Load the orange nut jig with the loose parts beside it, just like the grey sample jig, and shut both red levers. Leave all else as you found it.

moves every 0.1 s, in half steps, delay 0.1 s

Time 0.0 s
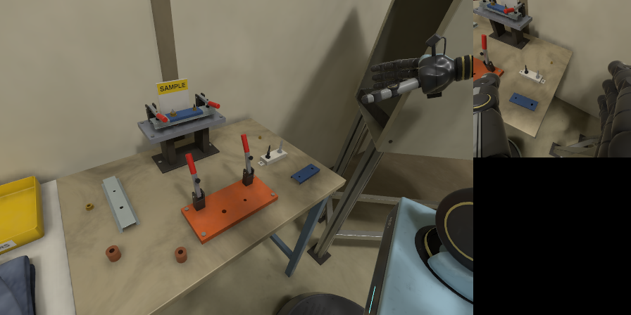C538 R608557417427546551553491584152t500408676i530590678m500590678r470590678e614445312

hold
R491500502498504498500
R477502503496508497500
R453504509491514492500
R432506513488522489500
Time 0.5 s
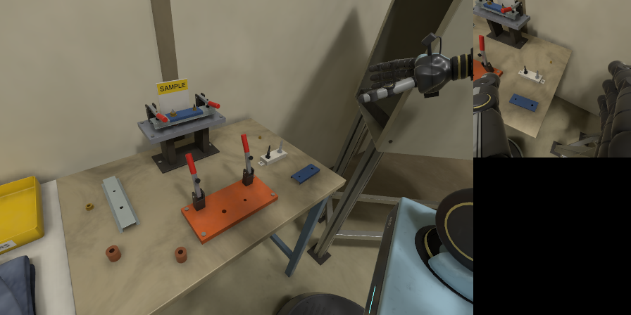C538 R605557418430548552556492583152t500408676i530590678m500590678r470590678e614444309

R413506517484530487500
R401508516481534484500
R402508519481534484500
R415506517484530487500
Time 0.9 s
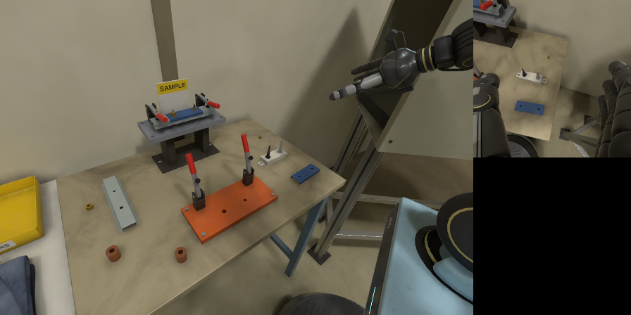C538 R588559421446561557570496571152t500407676i530590678m500590678r470590678e615444295

R430504514487526491500
R436504513487522493500e482500500
R442504513489518494500e474498509
R451504512491516494500e473498511
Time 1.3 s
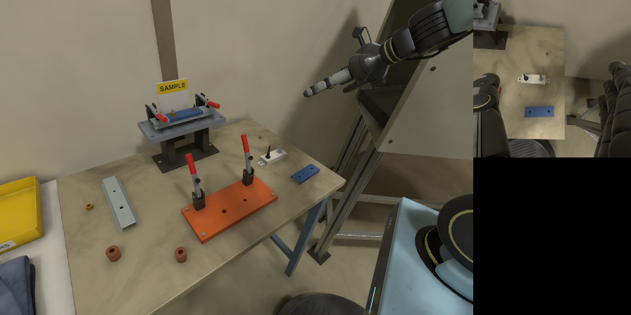C538 R574561424460570559581497558152t500407676i530590678m500590678r470590678e614444291

R459502510493512496500e477498512
R462502508490512498500e477500514
R462504508490512498500e477500514
R462502508493512496500
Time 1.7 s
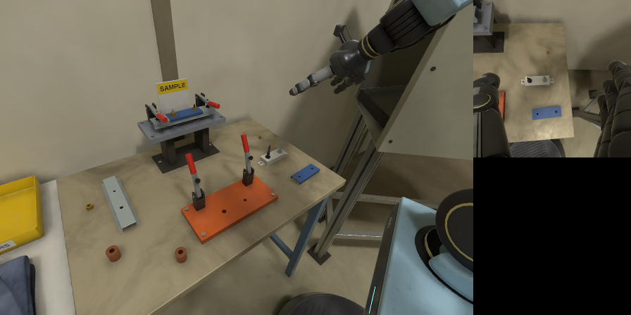C538 R566562426468575557586498551152t500407676i530590678m500590678r470590678e608444293

R462502508492512498500
R462502508492512498500
R463504509492512498500
R470502506492510498500
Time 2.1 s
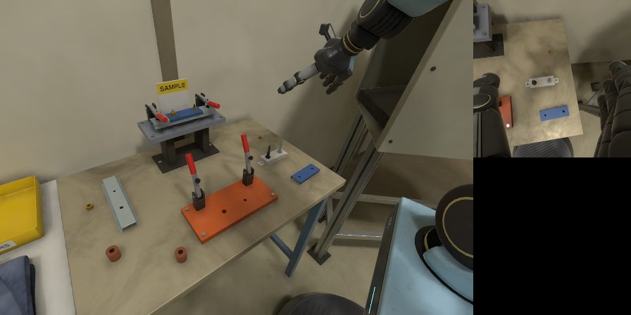C538 R559563428474579556590499543152t500407676i530590678m500590678r470590678e604444297

R477502503494506499500
R487502503
hold
hold
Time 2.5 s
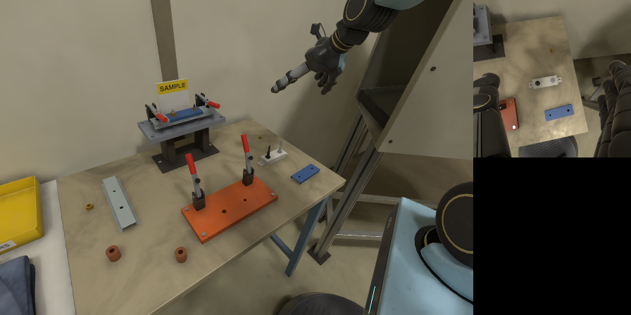C538 R555563429477581554592499540152t500407676i530590678m500590678r470590678e603444300

R502498498500502502500
hold
R500500500500500500500
hold
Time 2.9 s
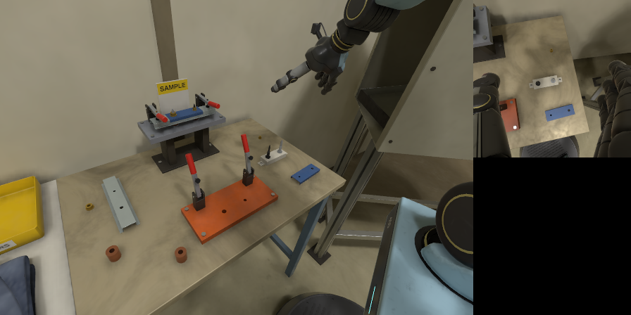C538 R555563429477581554592500539152t500407676i530590678m500590678r470590678e603444300

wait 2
Ri500504499r500504499
Ri500514494r500514494
Ri500522488r500522488
Ri500521487r500521487
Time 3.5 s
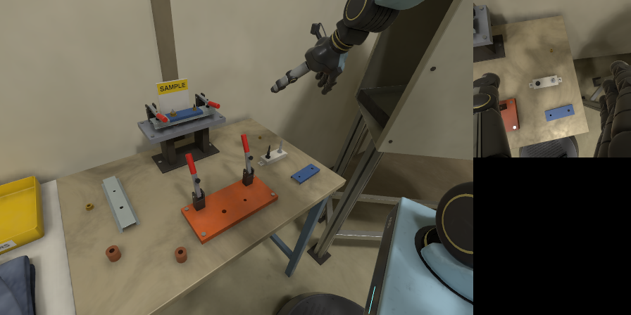C538 R555563429477581554592500539152t500407676i530596676m500590678r470596676e603444300

Ri500516489r500516489
Ri500514489r500514489
Ri500510492r500510492
hold
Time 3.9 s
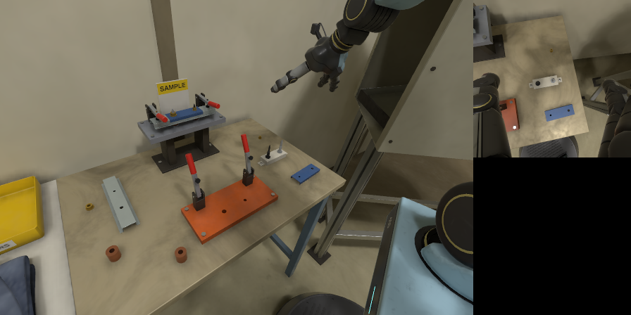C538 R555563429477581554592500539152t500407676i530618662m500590678r470618662e603444300

Rt500501500
R499506504502500500500t500504500m500496500
R498514512504500501500t500507500m500493500
R494530521507500504500t500510500m500490500
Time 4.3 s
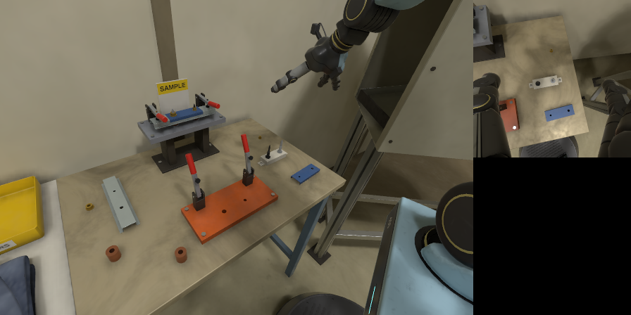C538 R555563429477581555592500539152t500409676i530625657m500589678r470625657e603444301

R490544529511500504500t500511500m500490500
R490544527511498504500t500510500m500490500
R491530516509498504500t500508499m500490499
R494520509508500502500t500506499m500490499
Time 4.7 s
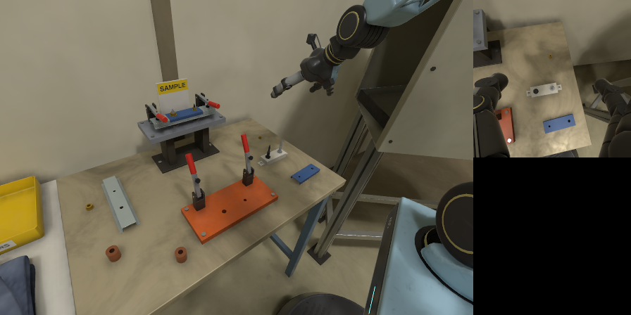C538 R553571434475577559592499540132t500421677i530625657m500576679r470625657e605444310

R495516505506500501500t500506500m500490500
R492518509506500501500t500506500m500490500
R494518509t500508500m500489500
R494518507504500501500t500509500m500488500
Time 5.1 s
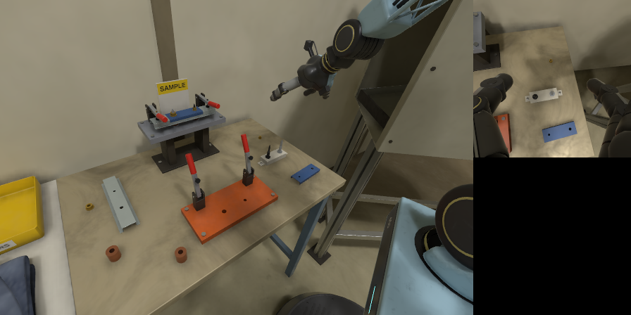C538 R552574436473574562591499541112t500428676i530625657m500564678r470625657e604445315

R494522507506498501500t500509500m500488500
R492538511512498502500t500508500m500488500e487508544
R485554515515496505500t500508500m500488500e481514565
R477560514517496506500t500509500m500488500e476518577
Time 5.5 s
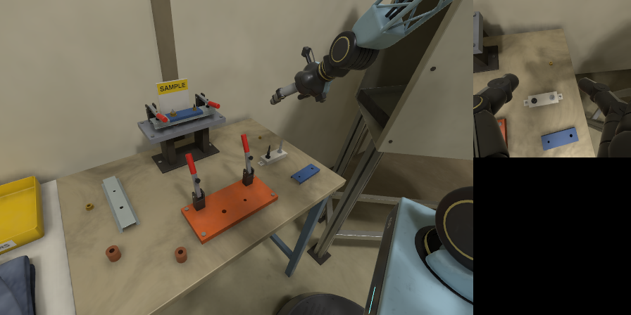C538 R551579438472571565591498541089t500437676i530625657m500549678r470625657e603446321

R480558508515496505500t500509500m500489500
R487536502512498502500t500509500m500489500
R490524498508498502500t500510500m500488500
R494512499t500511500m500495500
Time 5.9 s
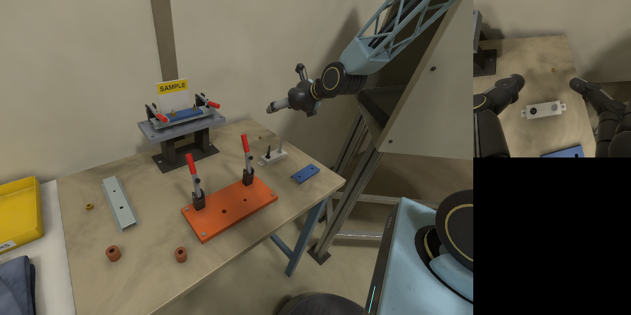C538 R547589440468563571590497544066t500447676i530625657m500536678r470625657e599449335

Rt500512500m500495500
Rt500512500m500497500
Rt500512500
Rt500512499
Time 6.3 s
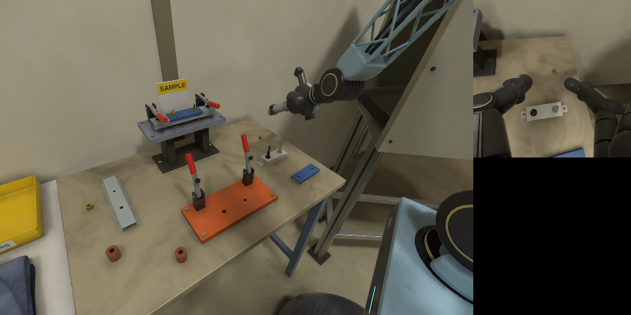C538 R546591440468562572590496544045t500459676i530625657m500528678r470625657e599450337

Rt500505499i500499501m500491498r500499501
Ri500499500m500499500r500499500
Rt500503500i500500499m500501500r500500499 B495500500
Ri500501499m500504501r500501499 B484500500
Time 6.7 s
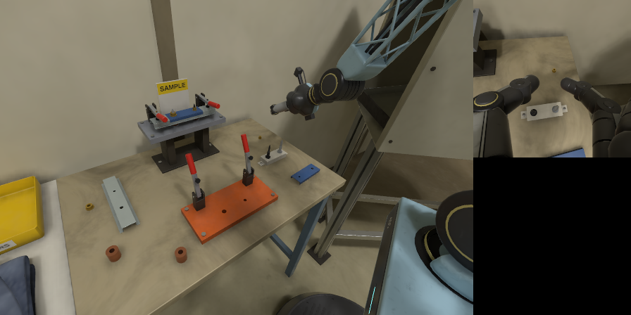C538 R546591440468562572590496544031t500468676i530624658m500522677r470624658e599450337

B473500500
B472500500
B482500500
hold
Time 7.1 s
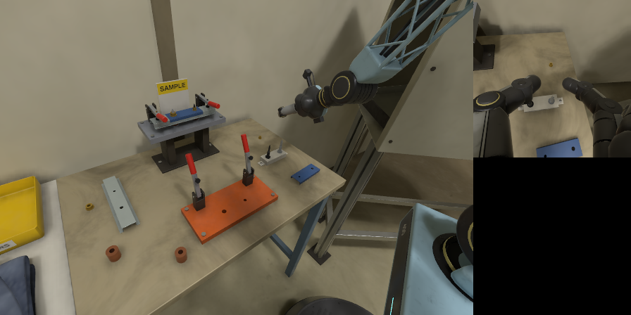C538 R553590434468562572590496544032t500471676i530625656m500526678r470625656e605450332

R495504503500500500500
hold
R502498498
hold
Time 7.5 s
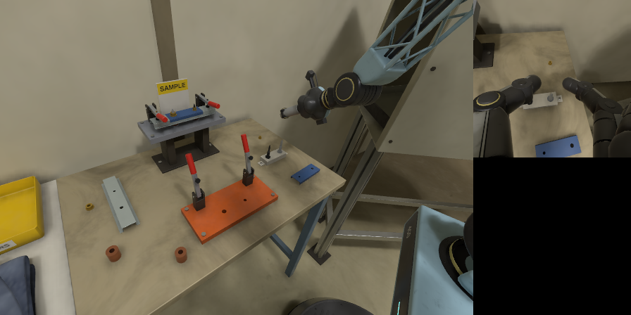C538 R554591434467562572590496544032t500471676i530625657m500526678r470625657e607450331

hold
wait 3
Re498496510
hold
R500502500e496490522
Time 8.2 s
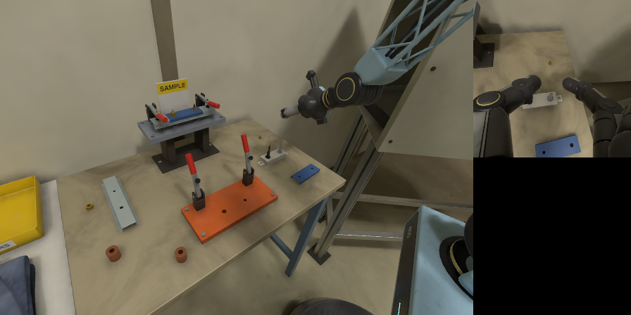C538 R554591434467562572590496544032t500471676i530625657m500526678r470625657e607450331

Re495488524
Re492484527
Re492486529
Re494484531
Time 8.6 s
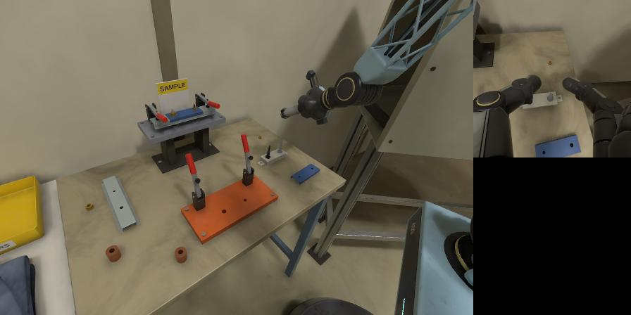C538 R554591434467562572590496544032t500471676i530625657m500526678r470625657e606448335

Re493484535
Re492484539
Re490482541
R500502500e489482545
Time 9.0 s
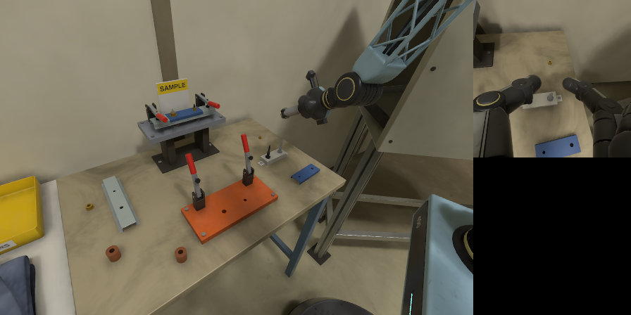C538 R554591434467562572590496544032t500471676i530625657m500526678r470625657e604444342

Re488482547
Re488484549
Re488484549
Re488484549
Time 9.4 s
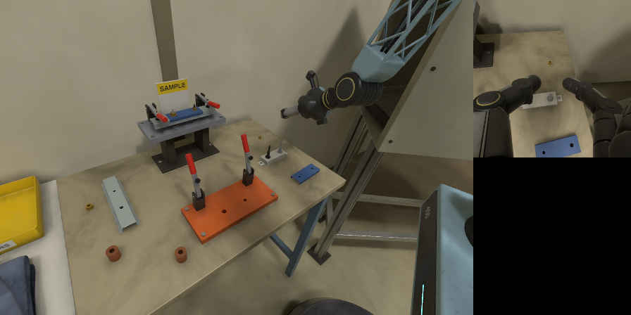C538 R554591434467562572590497544032t500471676i530625657m500526678r470625657e602441351

Re488486549
Re488488549
Re488488549
Re488490549
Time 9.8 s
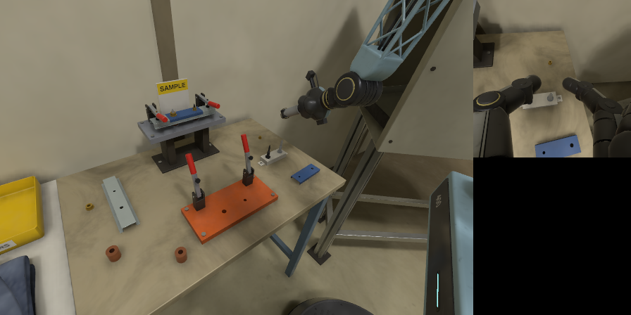C538 R554591434467562572590496544032t500471676i530625657m500526678r470625657e599438361

Re488492549
Re488492547
Re489494545
Re487494542
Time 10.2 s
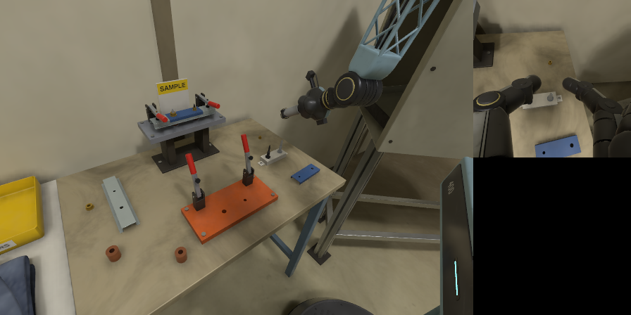C538 R554591434467562572590497544032t500471676i530625657m500526678r470625657e597436370

Re487496542
Re489496543
R500500498e490498541
Re490498539
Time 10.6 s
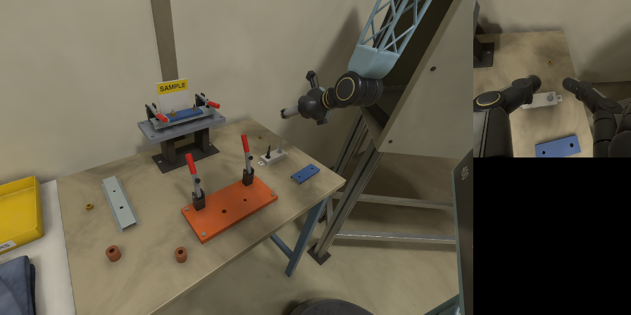C538 R554591434467562572590497544032t500471676i530625657m500526678r470625657e595434379

Re488498536
Re488500536
Re488500536
Re491500535
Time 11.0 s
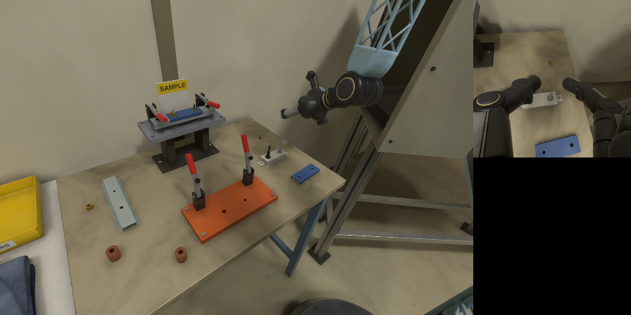C538 R554591434467562572590497544032t500471676i530625657m500526678r470625657e593434386

Re492500529
Re493502523
Re494500519
Re494500517
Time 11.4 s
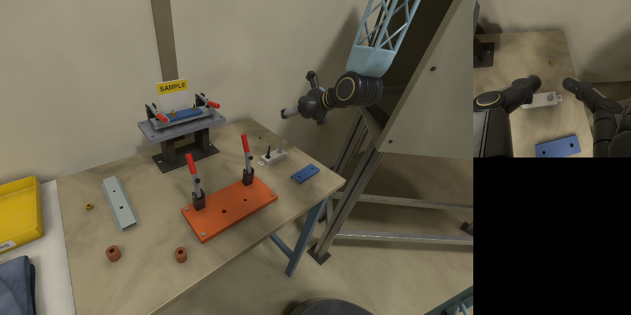C538 R554591434467562572590497544032t500471676i530625657m500526678r470625657e591434392

Re495500513
Re496500511
R500498500
Re499498506
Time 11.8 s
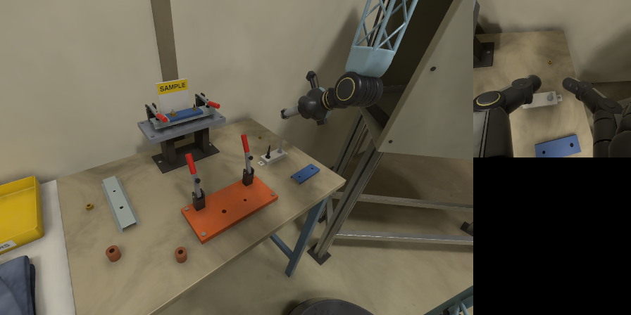C538 R554591434467562572590497544032t500471676i530625657m500526678r470625657e590434395

hold
hold
hold
hold
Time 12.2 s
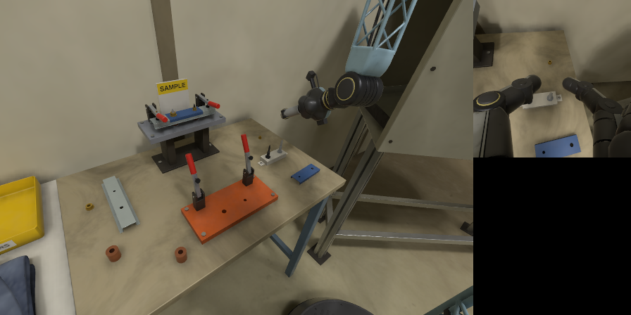C538 R554591434467562572590497544032t500471676i530625657m500526678r470625657e590434396

R504514499502498500500
R509534498502496500500
R517564495502492500500
R522584494504490501500
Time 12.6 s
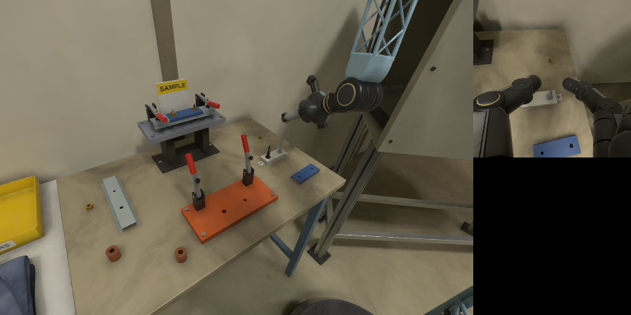C538 R555595433466561572589496545032t500471676i530625657m500526678r470625657e590438398

R526600493506488501500
R525602497506488501500
R520590502506490501500
R513572505504492501500
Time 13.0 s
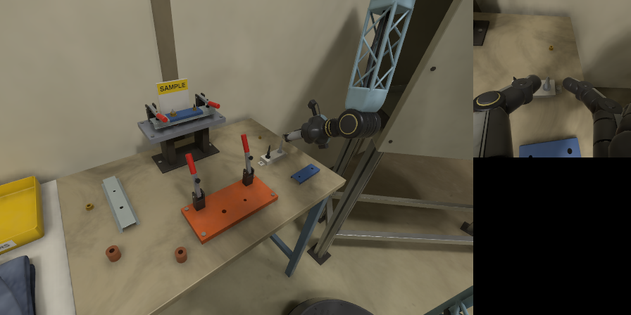C538 R560615433460558571585495552032t500471676i530625657m500526678r470625657e592459409

R502546509
R495526513
R494510511
hold
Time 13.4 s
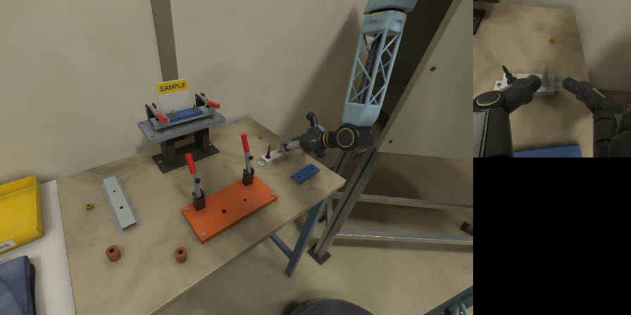C538 R560623435458557570584495555032t500471676i530625657m500526678r470625657e594472413

hold
hold
hold
R489506502t500502500m500498500
R479514504t500505500m500495500
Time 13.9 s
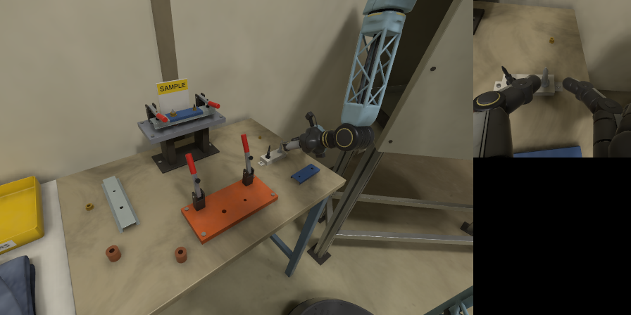C538 R560624435458557570584495555032t500471676i530625657m500526678r470625657e594472413

R473522513
R477526522t500505500m500496500
R483522525t500504499i500499501m500494498r500499501e484518501
R488514518t500511496i500494505m500482493r500494505
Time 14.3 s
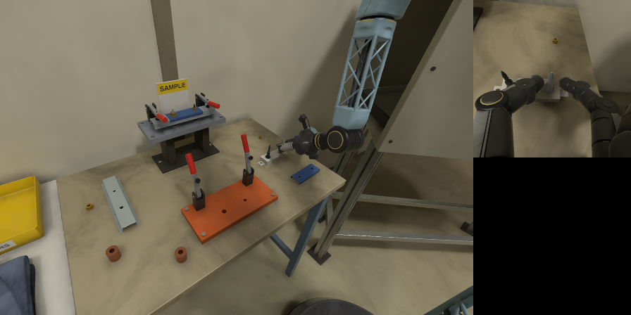C538 R555628438458557570584495554022t500476676i530625657m500521678r470625657e591475413

R492506509t500501500i500499500m500498500r500499500
Rt500506498i500497503m500492498r500497503
Rt500496502i500504497m500509504r500504497
hold
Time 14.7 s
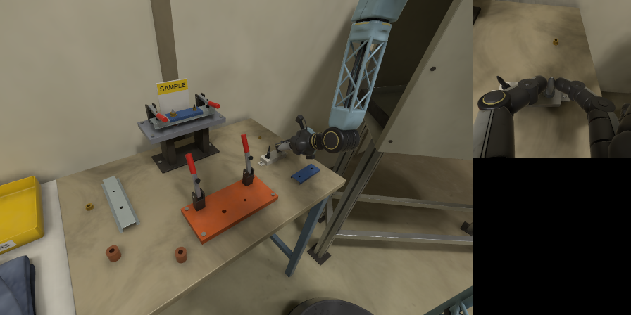C538 R554629440458557570584495555008t500481674i530623659m500512676r470623659e589477413

Rm500508503
Rm500503501
Rt500503501m500495500
Rt500505500m500494499
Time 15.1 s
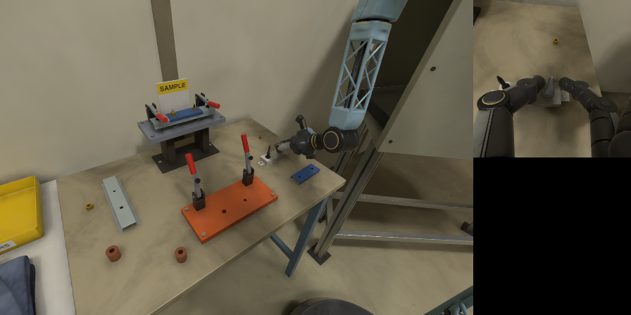C538 R554629440458557570584495555019t500478676i530625657m500520679r470625657e589477413

Rt500505500m500494500
Rt500506500m500494500
Rt500505500m500495500
Rt500501500m500494500
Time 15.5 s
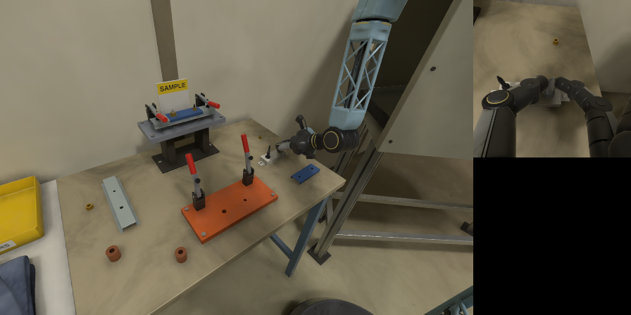C538 R554629440458557570584495555007t500483676i530625657m500513679r470625657e589477413

Rt500504498i500499501m500493497r500499501
Rt500508496i500496504m500487493r500496504
Rt500513494i500491507m500482490r500491507
Rt500512495i500491507m500483492r500491507
